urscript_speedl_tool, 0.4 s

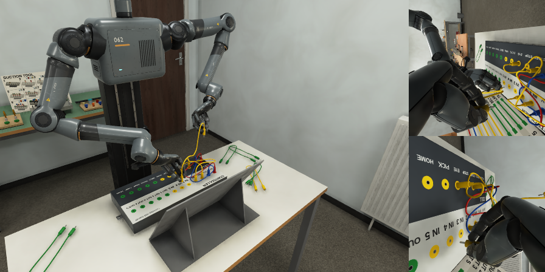R -93 652 856, 59 77 -25, 36 3 93, 5, tips 17 36 124, 24 56 124, 6 58 125, -14 43 57. L 4 510 1034, 24 67 -70, 95 0 32, 5, tips 17 -34 124, 24 -55 125, 6 -56 125, -14 -42 57. Base. Camera 763, 1 46 89, 100 -2 0

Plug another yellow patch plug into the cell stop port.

speedl(in_tool([0.022, 0.002, 0.027, 0.00, 0.00, 0.00]), a=5) # right
rq_move(255) # right
set_thumb([0.002, 0.002, 0.000]) # right
set_index([0.000, 0.000, 0.000]) # right
set_middle([0.000, 0.000, 0.000]) # right
set_ring([0.000, 0.000, 0.000]) # right
speedl(in_tool([0.004, 0.001, -0.001, 0.00, 0.00, 0.00]), a=5) # left
rq_move(255) # left
set_thumb([0.000, 0.000, 0.000]) # left
set_index([0.000, 0.000, 0.000]) # left
set_middle([0.000, 0.000, 0.000]) # left
set_ring([0.000, 0.000, 0.003]) # left
set_base([0.000, 0.000, 0.000])
